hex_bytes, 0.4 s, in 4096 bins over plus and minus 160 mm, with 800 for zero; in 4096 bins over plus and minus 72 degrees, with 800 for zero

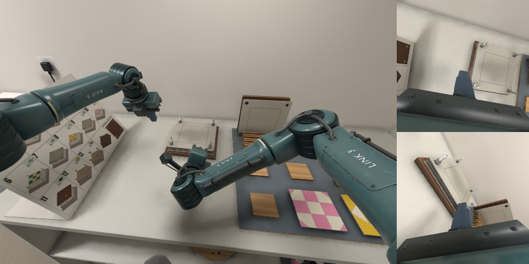R 2 418 432, 13 29 95, 27 -93 25, 0. L -168 358 548, 14 90 41, 99 -9 -15, 0. Base. Head -12 38. Camera 495, 0 61 79, 100 0 0

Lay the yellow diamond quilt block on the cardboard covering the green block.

6468C37409287B2942FFF71494F7DF82380A7B7FFF800800800800800
